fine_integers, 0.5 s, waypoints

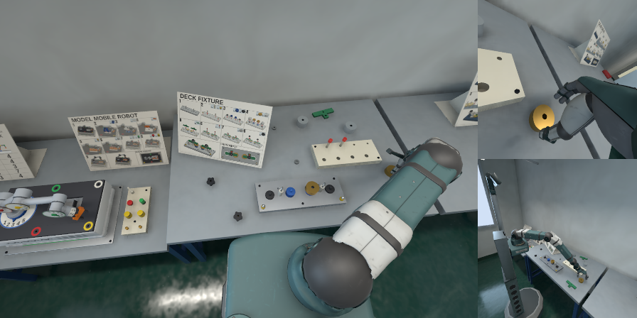R 547 -531 59, 0 0 -100, 66 -75 1, 68, tips 15 6 124, 24 89 125, 7 88 125. Base. Head 2 58. Camera 9 175 948, 53 2 -85, 3 -100 0
54664,-53145,5897,29368,11028,52,6752,1490,579,12442,2390,8859,12521,653,8805,12516,0,0,0,322,10134

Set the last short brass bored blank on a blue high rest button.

54733,-52873,2089,29313,11159,56,5809,1490,1079,12443,2390,8259,12521,653,8305,12516,-1,-1,0,322,10105
